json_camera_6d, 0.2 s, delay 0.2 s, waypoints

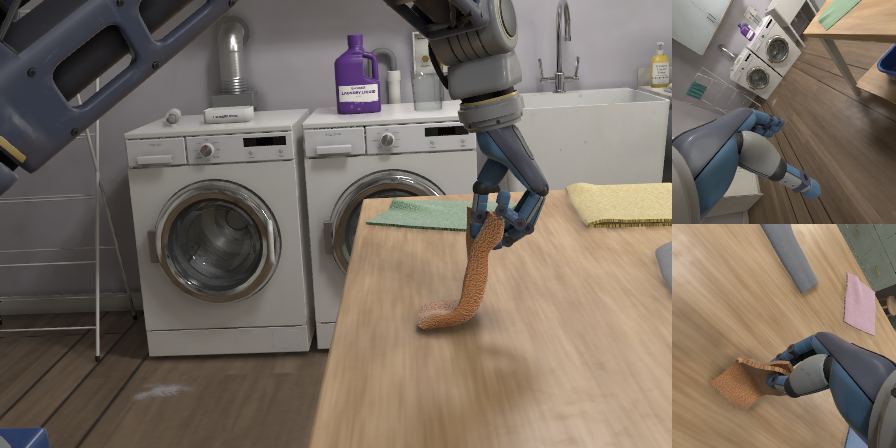R 161 10 933, -38 89 25, 91 40 -4, 5, tips 12 28 105, 20 46 106, 5 46 106, -8 34 54. L -362 -88 965, 6 97 22, -7 22 -97, 81, tips 13 10 103, 18 -89 104, 3 -89 105, -11 -90 102. Camera 318, -6 -97 -22
{"right": {"position": [0.161, 0.010, 0.933], "rotation": [0.133, -0.218, 0.967, 0.915, 0.402, -0.035], "gripper": 0.005, "thumb": [0.012, 0.028, 0.105], "index": [0.020, 0.046, 0.106], "middle": [0.005, 0.046, 0.106], "ring": [-0.008, 0.034, 0.054]}, "left": {"position": [-0.362, -0.088, 0.965], "rotation": [0.995, -0.044, -0.086, -0.074, 0.221, -0.972], "gripper": 0.081, "thumb": [0.013, 0.010, 0.103], "index": [0.018, -0.089, 0.104], "middle": [0.003, -0.089, 0.105], "ring": [-0.011, -0.090, 0.102]}}

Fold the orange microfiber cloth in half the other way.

{"right": {"position": [0.177, 0.026, 0.936], "rotation": [0.134, -0.219, 0.967, 0.932, 0.360, -0.047], "gripper": 0.003, "thumb": [0.013, 0.030, 0.104], "index": [0.020, 0.045, 0.106], "middle": [0.005, 0.045, 0.105], "ring": [-0.008, 0.034, 0.054]}, "left": {"position": [-0.362, -0.088, 0.966], "rotation": [0.995, -0.044, -0.086, -0.074, 0.222, -0.972], "gripper": 0.081, "thumb": [0.013, 0.010, 0.103], "index": [0.018, -0.089, 0.104], "middle": [0.003, -0.089, 0.105], "ring": [-0.011, -0.090, 0.102]}}
